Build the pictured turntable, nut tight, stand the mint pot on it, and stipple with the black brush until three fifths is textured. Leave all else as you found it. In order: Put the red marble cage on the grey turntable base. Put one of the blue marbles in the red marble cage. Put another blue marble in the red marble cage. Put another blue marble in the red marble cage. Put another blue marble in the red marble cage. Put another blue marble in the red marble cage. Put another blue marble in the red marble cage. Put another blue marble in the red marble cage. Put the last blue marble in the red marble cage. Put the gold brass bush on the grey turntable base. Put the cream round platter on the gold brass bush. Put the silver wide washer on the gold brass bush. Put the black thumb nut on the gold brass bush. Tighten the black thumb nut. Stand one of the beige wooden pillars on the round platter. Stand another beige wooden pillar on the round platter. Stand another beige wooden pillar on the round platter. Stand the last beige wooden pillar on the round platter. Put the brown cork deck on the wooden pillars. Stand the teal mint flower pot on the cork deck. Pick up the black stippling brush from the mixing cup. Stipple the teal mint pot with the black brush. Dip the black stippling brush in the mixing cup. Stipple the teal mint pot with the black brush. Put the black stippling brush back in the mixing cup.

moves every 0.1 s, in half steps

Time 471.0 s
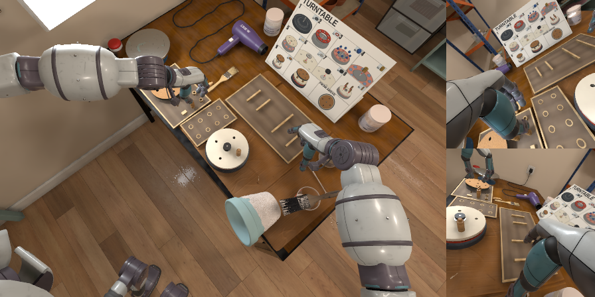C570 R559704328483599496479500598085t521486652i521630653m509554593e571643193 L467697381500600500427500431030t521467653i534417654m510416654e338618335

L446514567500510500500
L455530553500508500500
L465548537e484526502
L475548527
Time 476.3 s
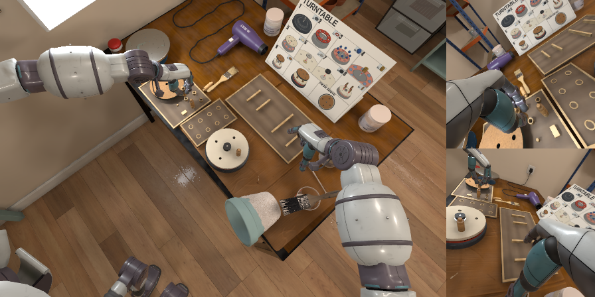C570 R559704328483598496479500598085t521486652i521630653m509554593e570642193 L454712394500600500424500435005t522454653i534433653m509425655e331627335

L500438498t500487496e492474492
L502424498m500510496
L514422488500504500500
L531430473500508500500e514468496
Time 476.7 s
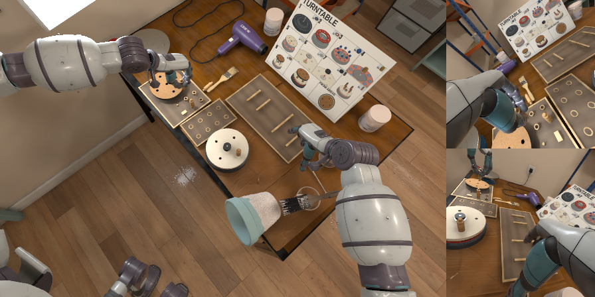C570 R559704328483599496479500598085t521486652i521630653m509554593e571643193 L455696393500600500423500437005t522454653i534433653m509425655e329622334

L551452455500512502500
L563476440500514502500
L568492432500516500500e538488507
L568502430498518500500
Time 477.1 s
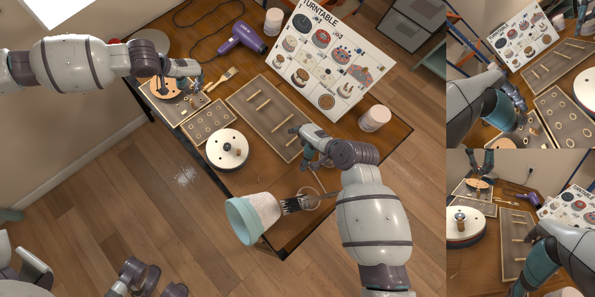C570 R560704328483598496479500598085t521486652i521630653m509554593e571643193 L468691381500600500417500445005t522454653i534433653m509425655e336618335

L570500430498518500500e548488507
L572504432498518500500
L572502432500516500500
L572500432500516498500e552494507
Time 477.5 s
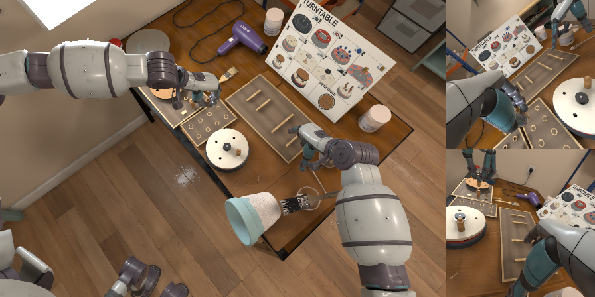C570 R560704328483598496479500598085t521486652i521630653m509554593e571643193 L482692367499600500411499455005t522454653i534433653m509425655e346617336

L570500430500518498500
L568500432500518498500e556492503
L566508432500516500500
L568510434500516500500
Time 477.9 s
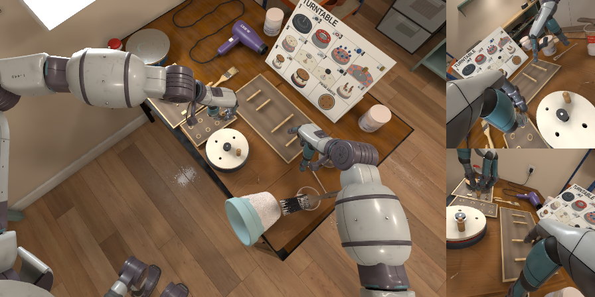C570 R559705328483598496479500598085t521486652i521630653m509554593e571643193 L496693353500600500406500466005t522454653i534433653m509425655e357615337

L559520445498514500500e554506503
L539544459t499487496i499502500m499511495
L521558475500504498500
L512558486
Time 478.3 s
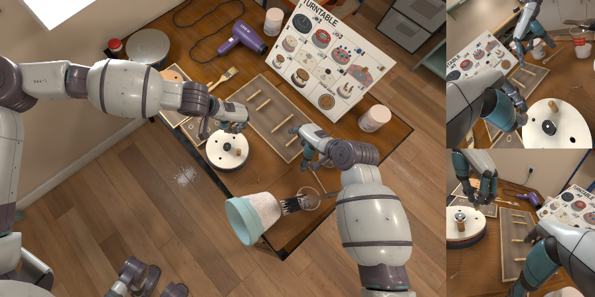C570 R560704328483599496479500598085t521486652i521630653m509554593e571643193 L503701345500600500404500472005t521454653i533433654m509425655e367618338

L506544494e512516504
L504532496
L504516498
L502506498
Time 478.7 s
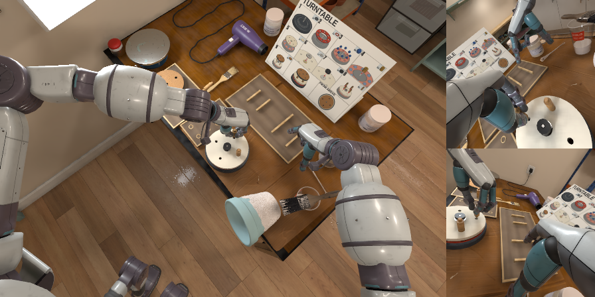C570 R559704328483599496479500598085t521486652i521630653m509554593e571643193 L504707345500600500404500472005t521454653i533433654m509425655e368621338

L500502500
hold
hold
L498502500502500498500
L498504498502500496500
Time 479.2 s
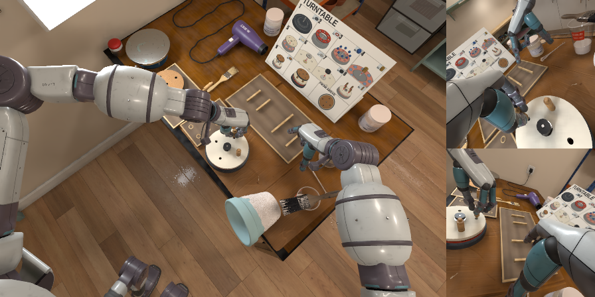C570 R560704328483598496479500598085t521486652i521630653m509554593e571643193 L504707345501600500404501471005t521454653i533433654m509425655e368621338

L496506496502500494500
L496504496502500494500
L498504498502500496500
hold
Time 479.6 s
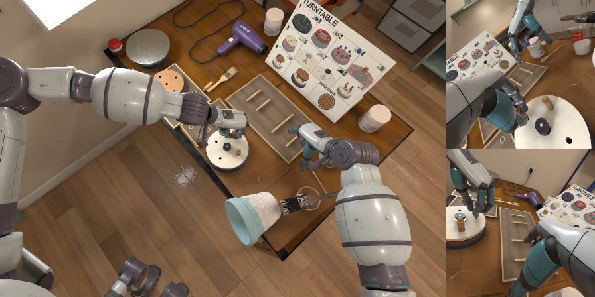C570 R559704328483598496479500598085t521486652i521630653m509554593e571643193 L504708344504600502404504472005t521454653i533433654m509425655e366622339

hold
hold
L498502500
L498504500
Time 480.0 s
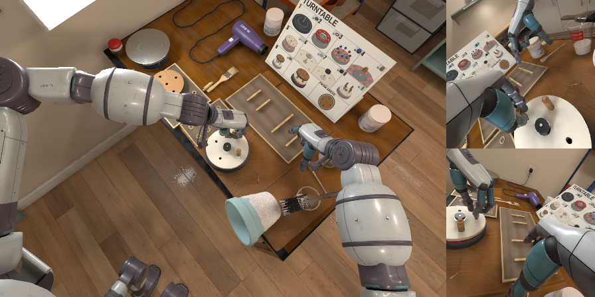C570 R559704328483598496479500598085t521486652i521630653m509554593e571643193 L504708344504600502404505471005t521454653i533433654m509425655e366622339

L498508502
L500508502t498488496m499512494
L502508500
L502506500
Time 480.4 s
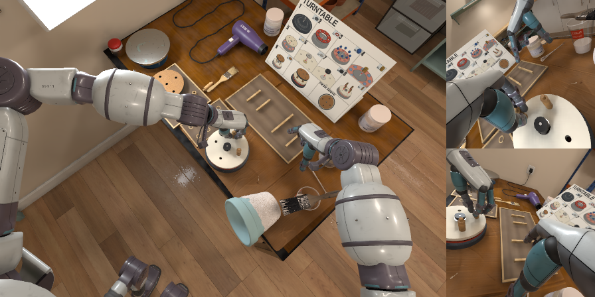C570 R559704328483599496479500598085t521486652i521630653m509554593e571643193 L504709344504600502404505471005t521454653i533433654m508425654e366623339

L502506500
L500506500
L500508498
L500506500
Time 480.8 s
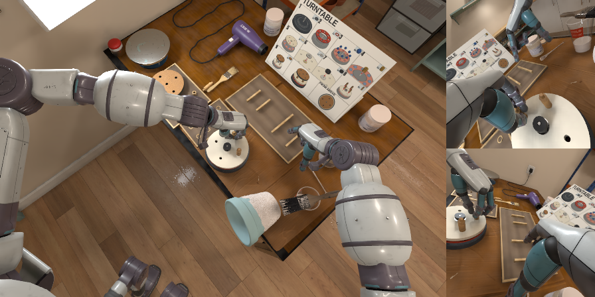C570 R559704328483599496479500598085t521486652i521630653m509554593e571643193 L504711344504600502404505472004t521454653i533433654m508426654e366624339

L500504500
hold
hold
hold
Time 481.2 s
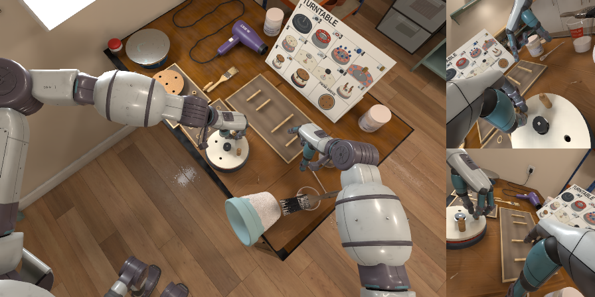C570 R559704328483599496479500598085t521486652i521630653m509554593e571643193 L504711344504600502404505472004t521454653i533433654m508426654e367624339

Lt499492498i500501500m500507497
Lt500498499i500501500m500502499
Lt500501500i500499500m500499500
hold
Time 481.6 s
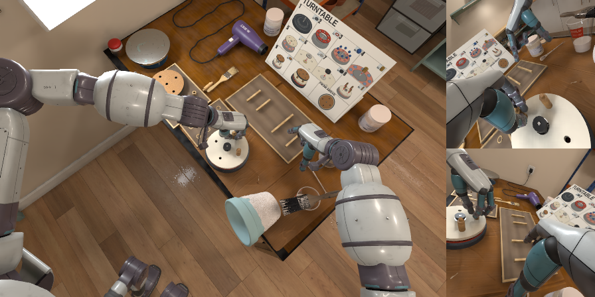C570 R559704328483599496479500598085t521486652i521630653m509554593e571643193 L504711344504600502404505472007t521456653i533433654m508424654e367624339

Lt500501500i500498500m500499500
Lt500501500i500498500
Lt500504500i500495500m500497500
Lt500508500i500488500m500492500
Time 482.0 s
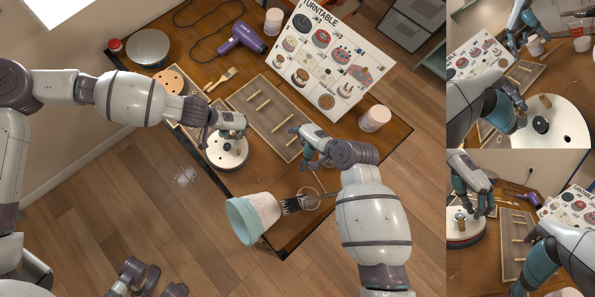C570 R559704328483598496479500598085t521486652i521630653m509554593e571643193 L504711344504600502404505471012t521458653i533429654m508422654e367624339

Lt500512500i500486501m501488500
Lt501508500m501492500
Lm501498500
hold
L500496500m500503500
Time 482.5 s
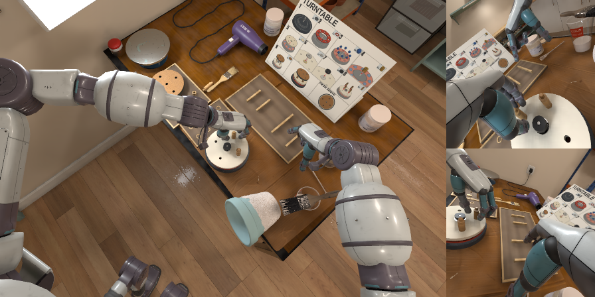C570 R559704328483599496479500598085t521486652i521630653m509554593e571643193 L504711344504600502404505471032t521468653i533416655m509414654e367624339

L502486500e502488498
Re500500500 L502472500m500502500
L502458502e496474494
L496454502500498500500
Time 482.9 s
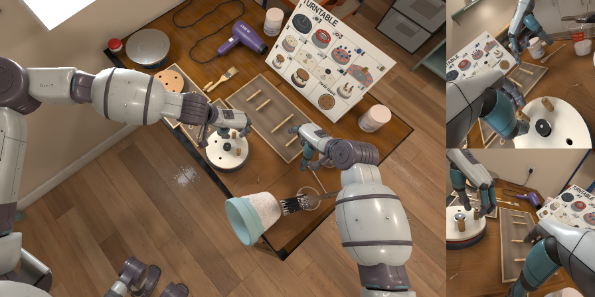C570 R559705327483598496479501598085t521486652i521630653m509554593e571643193 L504707344504600502404505471031t521468653i533416655m509416654e366622339

L494428508500494500500
L480434514500488502500e478464491
L467456529500480500500
L457484541498472502500
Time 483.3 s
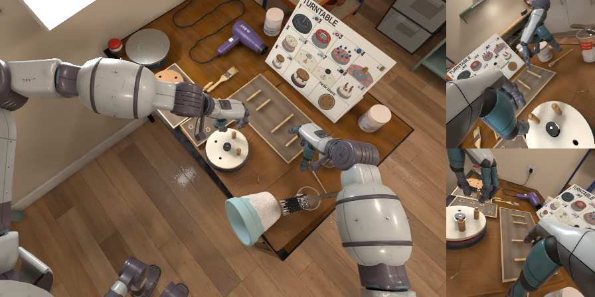C570 R559704328483598496479500598085t521486652i521630653m509554593e571643193 L502695346504600502406505466031t521468653i533416655m509416654e362615337

L453502547498468502500e468490497
L453502549498468502500
L453502547500466502500e472488495
L451504545498466502500
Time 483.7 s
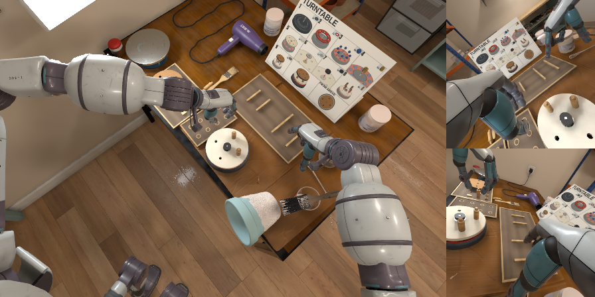C570 R559704328483598496479500598085t521486652i521630653m509554593e571643193 L491695357503600502417503444031t521468653i533416655m509416654e355613336

L453502543500468502500
L451502547500468502500e476494497
L451506547500466502500
L453506547498466502500
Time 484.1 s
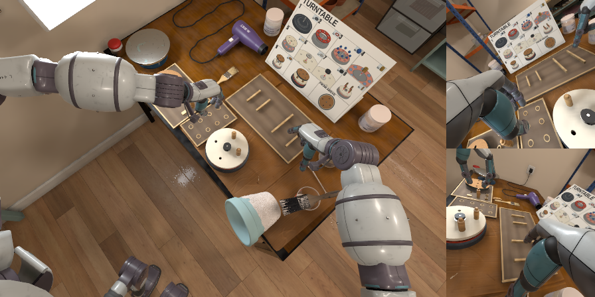C570 R559704328483598496479500598085t521486652i521630653m509554593e571643193 L482695365502600501430502428031t521468653i533416655m509416654e350613336

L453508547498468502500e476526505
L451508549500468502500
L447512551500466502500
L449516551500470502500
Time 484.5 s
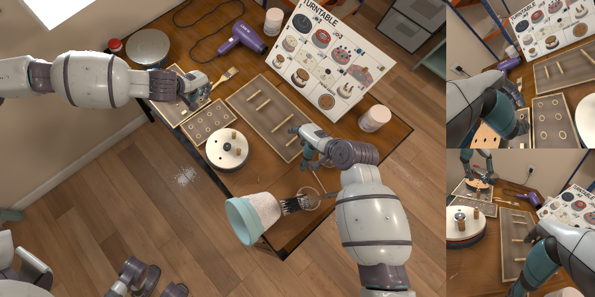C570 R559704328483598496479500598085t521486652i521630653m509554593e571643193 L471697376501600500451501413031t522468653i533416655m509416654e345617336

L457534543500480502500
L465548533500490502500
L473550525e490518502
L480540518
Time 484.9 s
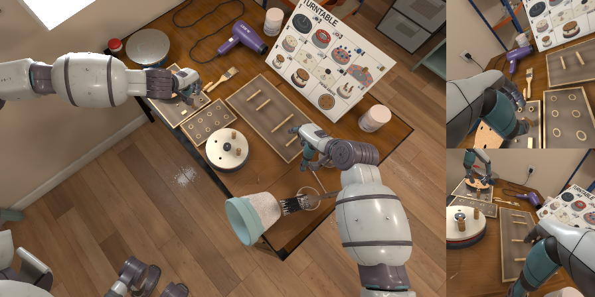C570 R560704328483599496479500598085t521486652i521630653m509554593e571643193 L463705384500600500460500408031t522468653i533416655m509416654e342621337

L488526510
L492514506
L496508504
hold
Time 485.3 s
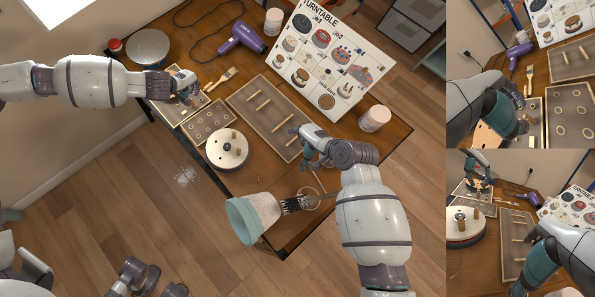C570 R559704328483599496479500598085t521486652i521630653m509554593e571643192 L461709385500600500460500408031t522468653i533416655m509416654e341623337

hold
hold
L500502500
L500506500
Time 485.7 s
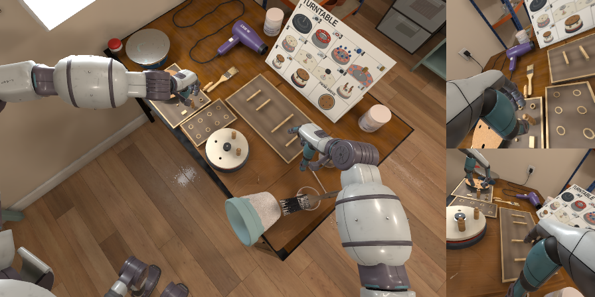C570 R559704328483598496479500598085t521486652i521630653m509554593e571643193 L462709385500600500460500408031t522468653i533416655m509416654e341623337

L500514500
L500518500
L498524500
L498526498
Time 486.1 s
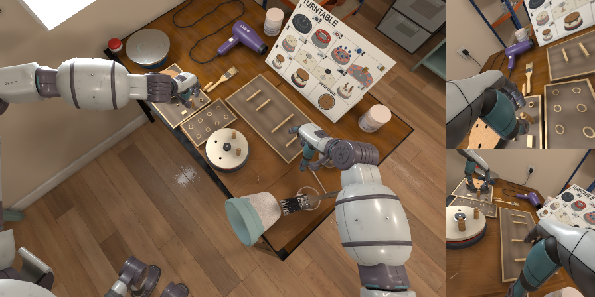C570 R559704328483598496479500598085t521486652i521630653m509554593e571643193 L461713386500600500460500408031t522468653i533416655m509416654e342625337

L500528500
L500524500
L500522500e508502502
L500518500t500499500i500501500
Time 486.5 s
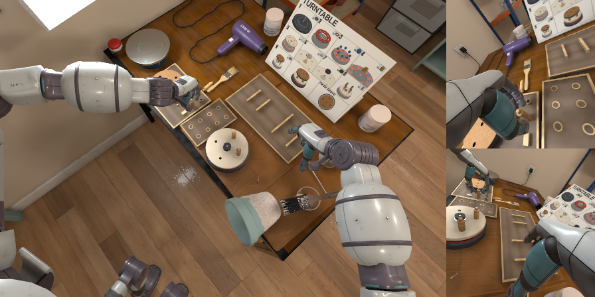C570 R559704328483599496479500598085t521486652i521630653m509554593e571643193 L461718385500600500460500408031t522468653i533416655m509416654e342627338

L502510500
L500508500
hold
hold
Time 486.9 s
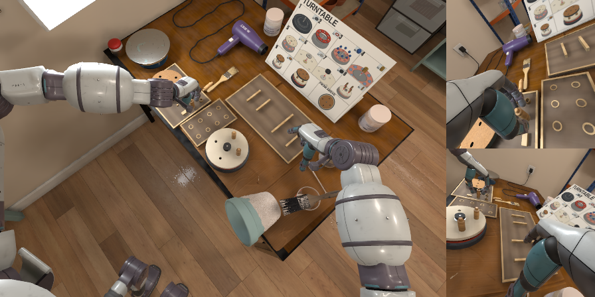C570 R559704328483598496479500598085t521486652i521630653m509554593e571643193 L461720386500600500460500408029t522467653i533417655m509416654e343628338

Lt500499500i500503500m500502500
Lt500495500i500506500m500505500
Li500506500
Li500507499m500505500
Lt500496500i500507499m500505500
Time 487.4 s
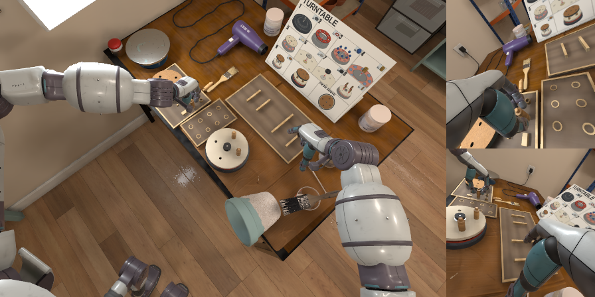C570 R559704328483598496479500598085t521486652i521630653m509554593e571643193 L461720386500600500460500408019t522462653i533424655m509421654e343628338

Lt500496500m500505500
Lt500496500i500504500m500505500
Lt499496500i500504500m500505500
Lt499498500i500504500m500505500
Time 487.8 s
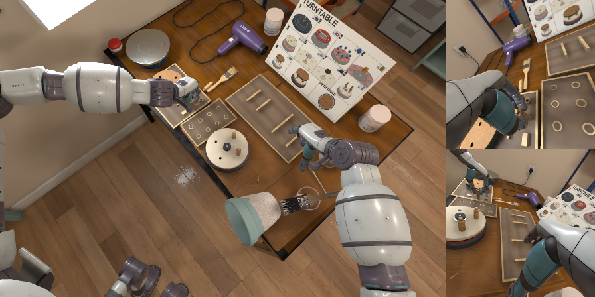C570 R559704328483598496479500598085t521486652i521630653m509554593e571643193 L461720386500600500460500408010t522459653i533429655m509427655e343628338

Li501500500m500501500
Lt501493498i500501499m500502498
Lt501488496i499503498m500504497
Lt502485496i498505498m500507497
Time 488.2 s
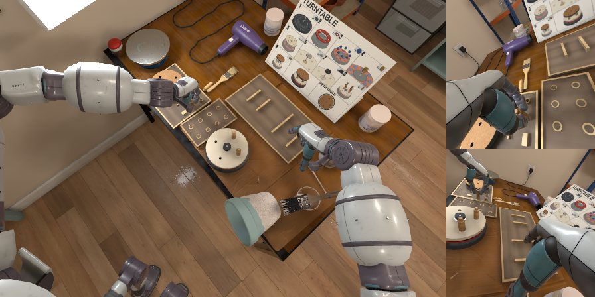C570 R559704328483598496479500598085t521486652i521630653m509554593e571643193 L461720386500600500460500408008t522457653i534430654m509427654e343628338

Lt501487496i499506498
L500498500m499507497
L502496500i499507498
L502494500
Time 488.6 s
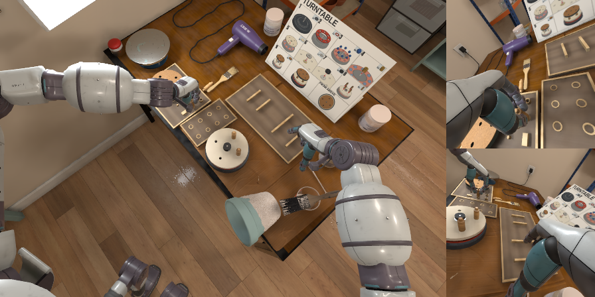C570 R559704328483598496479500598085t521486652i521630653m509554593e571643193 L461719386500600500460500408006t522456653i534431654m509427654e343628338

L500492500
L500488500
L500484500
L500484500
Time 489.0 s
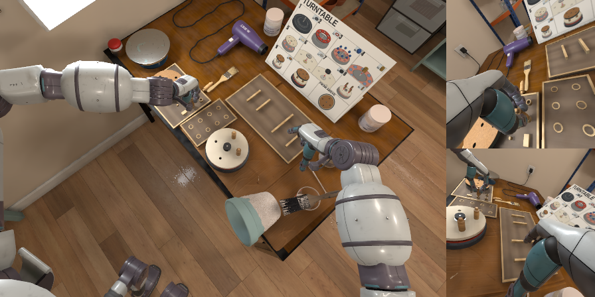C570 R559704328483598496479500598085t521486652i521630653m509554593e571643193 L462717386500600500460500408006t522456653i534431654m508428654e343627338

L500484500
L500482498
L500476498
L498466500
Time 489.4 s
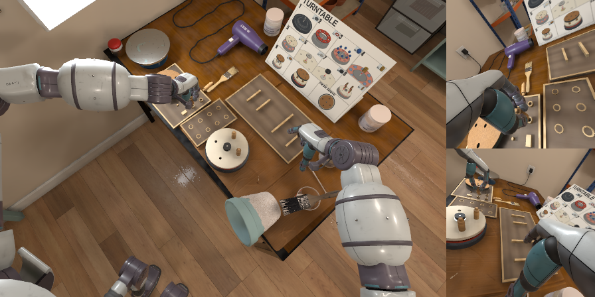C570 R559704328483598496479500598085t521486652i521630653m509554593e571643193 L462714385500600500460500408006t522456653i534431654m508428654e342625338

L500452500e496474494
L500438500
L502424498500498500500
L506426486500494500500e500464490
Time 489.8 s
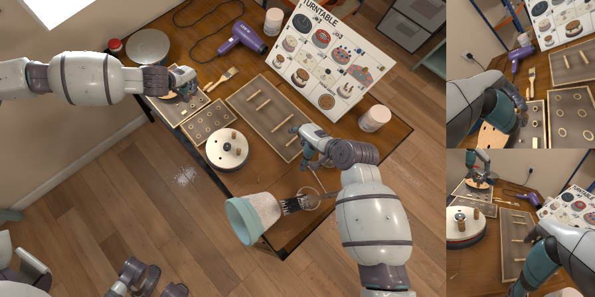C570 R559704328483598496479500598085t521486652i521630653m509554593e571643193 L461702385500600500461500408006t522456653i534431654m508428654e340620336

L517430466500490500500
L527450443498484502500
L536474425500480502500e542470499
L540496415500478502500
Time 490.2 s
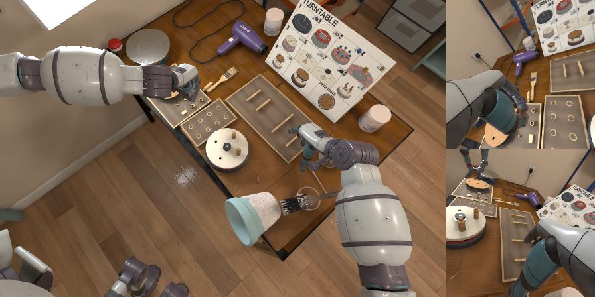C570 R559704328483598496479500598085t521486652i521630653m509554593e571643193 L466691375500600500470500405006t522456653i534431654m508427654e344613335

L542504411500478502500e564474500
L542504411498476502500
L542502411500476500500e574476496
L542500411500476500500
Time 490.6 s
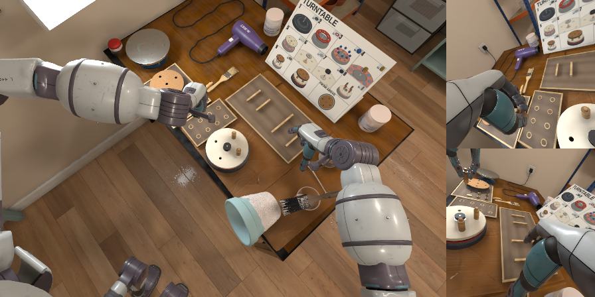C570 R559704328483598496479500598085t521486652i521630653m509554593e571643193 L473691360500600500484500401006t522456653i534431654m508428654e357609335

L542498411500478502500e582478492
L544496413498478502500
L544500413498476502500e588482488
L540506415498476502500
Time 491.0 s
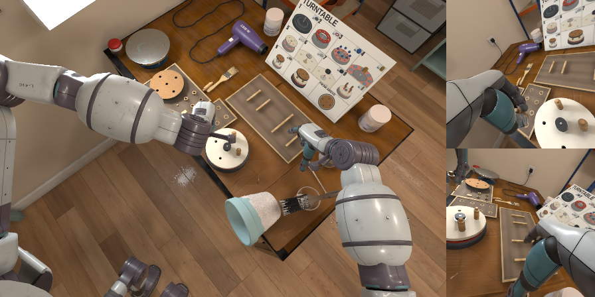C570 R559704328483598496479500598085t521486652i521630653m509554593e571643193 L481691342501600500500500400006t522456653i534431654m508428654e373605333

L540510417500478502500e590490482
L536526429500482502500
L529546449500490500500
L519558472498496500500e544526501
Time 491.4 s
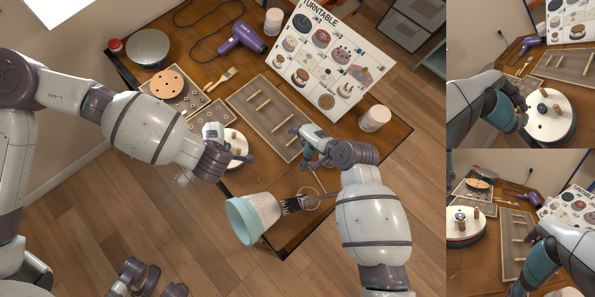C570 R560704328483598496479500598085t521486652i521630653m509554593e571643193 L489696326500600501515501401006t522456653i534431654m508428654e389606331

L512558488
L510542494
L506532496500500500500
L504516496
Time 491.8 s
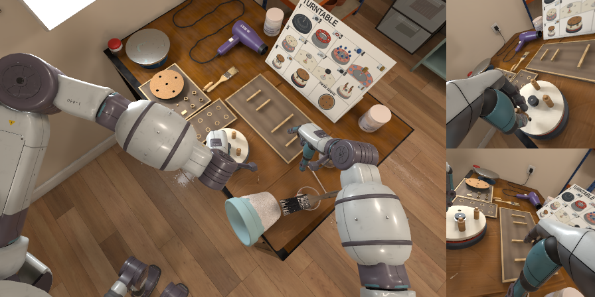C570 R559704328483598496479500598085t521486652i521630653m509554593e570643193 L492705324500600500515500401006t522456653i534431654m508428654e394611331

hold
hold
hold
hold
L500504502
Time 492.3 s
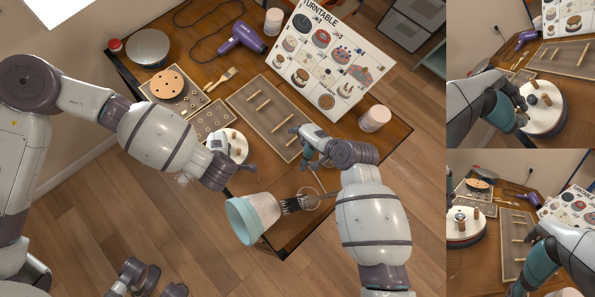C570 R559704328483599496479500598085t521486652i521630653m509554593e571643193 L492706323500600500515500401006t522456653i534431654m508428654e394611331

L500506502502500502500
L500508502
L502506500504500502500
hold
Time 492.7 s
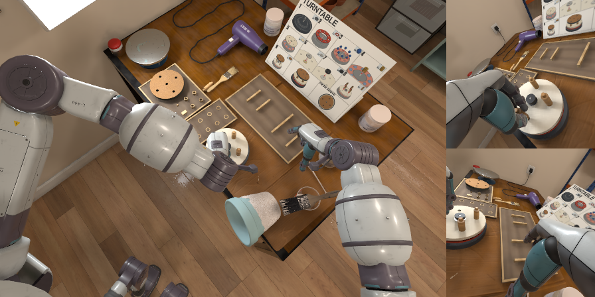C570 R559704328483598496479500598085t521486652i521630653m509554593e571643193 L492707324499600501515501401006t522456653i534431654m508428654e395612331

hold
L500500500
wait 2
L500504500
L500506498
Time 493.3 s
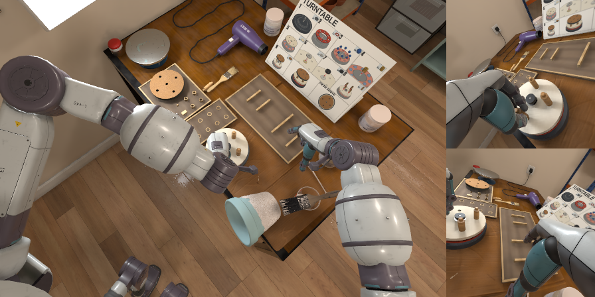C570 R559704328483599496479500598085t521486652i521630653m509554593e571643193 L492708324499600502515502401006t522456653i534431654m508428654e396612331

L500508498
L500506500
L500506500
L500506500
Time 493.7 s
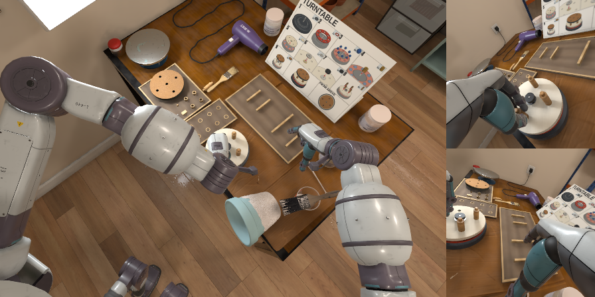C570 R559704328483599496479500598085t521486652i521630653m509554593e571643193 L492710323499600502515502401006t522456653i534431654m508428654e396613331

L500508498
L500508500
L500508500e504498498
L500508502
